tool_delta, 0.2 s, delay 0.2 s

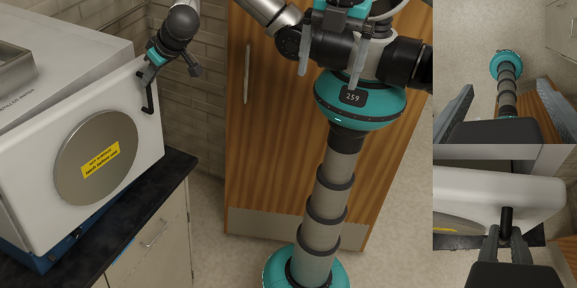R -172 556 859, -45 83 33, 59 0 81, 14. L 194 386 614, 0 100 0, -87 0 49, 80. Camera 1917, 0 67 75, 100 0 0

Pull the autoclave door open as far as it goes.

R426484452488478522497 L500500500500500500500
